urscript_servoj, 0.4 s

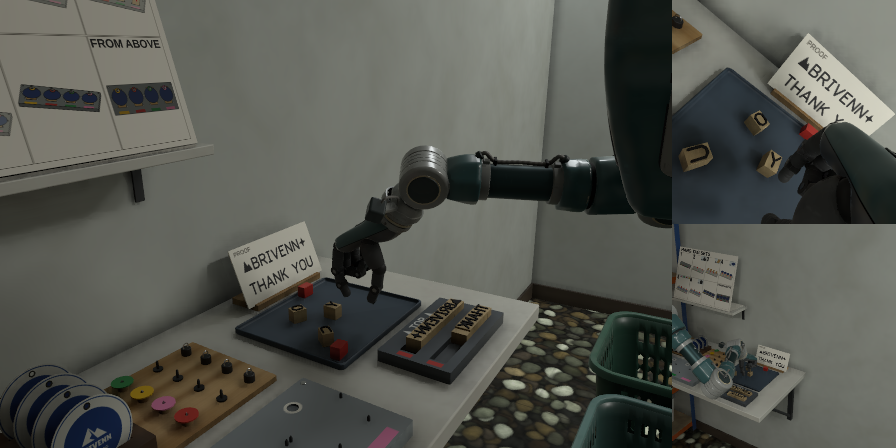R joints -7 48 -8 112 28 -60 31, 464 -316 58, 0 -1 -100, 100 -9 0, 19, tips 15 23 124, 15 70 125, 6 43 74, -10 40 66, -21 39 59. Torso joints 780. Base. Camera 87 390 412, 49 -83 -29, -87 -50 -3
servoj([-0.1166, 0.8440, -0.1310, 1.9548, 0.4801, -1.0536, 0.5341])
rq_move(205)
set_thumb([0.015, 0.023, 0.124])
set_index([0.015, 0.070, 0.125])
set_middle([0.006, 0.043, 0.074])
set_ring([-0.010, 0.040, 0.066])
set_little([-0.021, 0.039, 0.059])
set_torso([0.780])
set_base([0.000, 0.000, 0.0000])

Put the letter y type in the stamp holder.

servoj([0.0683, 0.7848, -0.2186, 1.8039, 0.5017, -1.0661, 0.4694])
